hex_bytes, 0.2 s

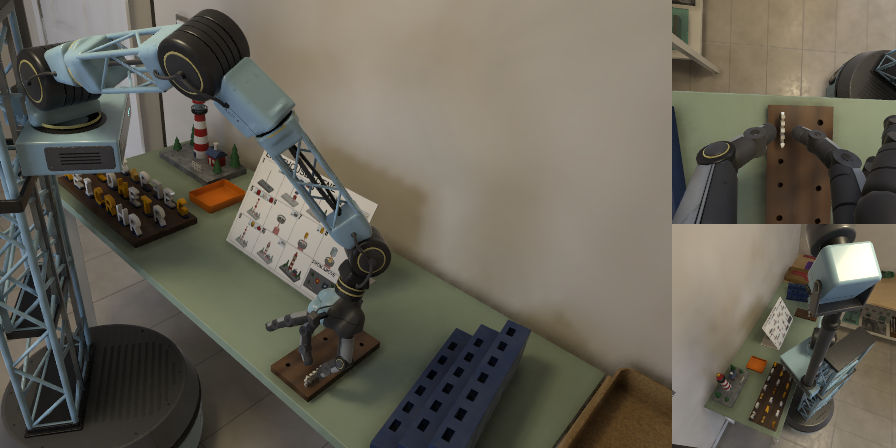R 30 880 830, -29 94 -20, -71 -8 70, 20, tips 0 -22 176, 30 125 157, 0 20 178, -30 123 158. Base. Camera 951, 4 54 84, 100 -8 0

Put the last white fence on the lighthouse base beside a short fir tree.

7C3807898800800800E278008008008008008008007EF8038007EE809800800800
